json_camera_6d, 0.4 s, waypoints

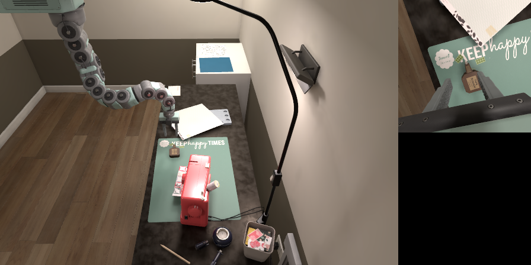R -169 8 1596, 2 76 64, 100 -1 -1, 57. Base. Camera 1148, 0 -76 -65
{"arm": {"position": [-0.169, 0.008, 1.596], "rotation": [0.004, -0.645, 0.764, 1.000, -0.010, -0.013], "gripper": 0.057}, "base": [0.000, 0.000, 0.000]}

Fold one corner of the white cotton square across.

{"arm": {"position": [-0.186, -0.070, 1.600], "rotation": [0.080, -0.649, 0.757, 0.997, 0.045, -0.067], "gripper": 0.024}, "base": [0.000, 0.000, 0.000]}
